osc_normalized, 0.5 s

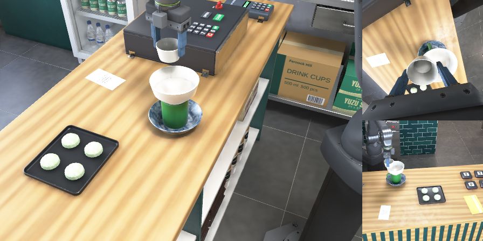R 531 -314 225, 0 0 -100, -57 82 0, 71. Camera 791 495 729, -25 -69 -67, -94 35 -1

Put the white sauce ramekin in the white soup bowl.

[0.028, 0.289, -0.092, 0.000, 0.000, 0.000, -0.24]
